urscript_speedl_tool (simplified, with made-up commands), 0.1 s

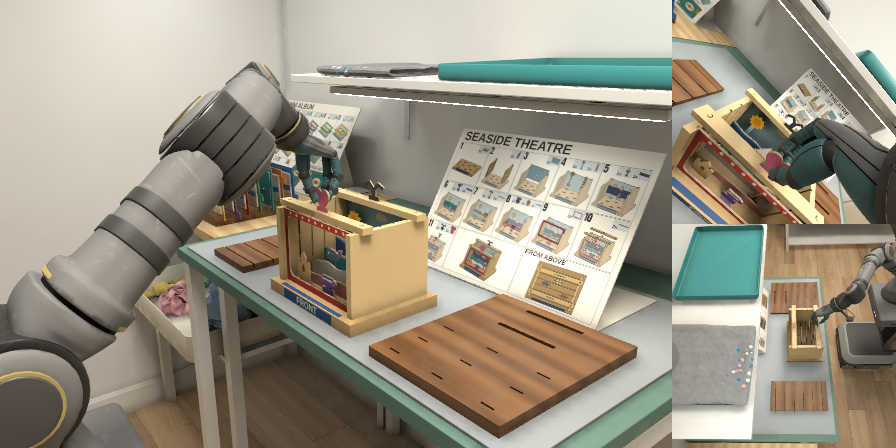R -32 236 947, 5 100 7, 81 -8 58, 8, tips 11 28 105, 18 49 106, 4 49 106. Base. Camera 445, -1 29 96, 100 2 0

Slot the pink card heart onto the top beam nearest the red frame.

speedl(in_tool([0.000, 0.000, 0.000, 0.00, 0.00, 0.00]), a=5)
rq_move(229)
set_thumb([0.000, 0.000, 0.000])
set_index([0.000, 0.000, 0.000])
set_middle([0.000, 0.000, 0.000])
set_base([0.000, 0.000, 0.00])
